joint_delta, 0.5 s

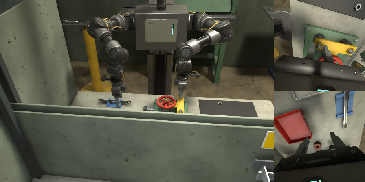R joints 110 18 -126 74 -66 26 59, 628 -240 149, 0 0 -100, -100 6 0, 72. L joints 105 14 -113 95 -70 13 76, 537 122 124, 0 0 -100, 100 -7 0, 26. Torso joints 730. Camera 1691 -22 1019, -80 -8 -60, -7 100 -4

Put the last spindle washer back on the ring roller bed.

L484495495492507487497475
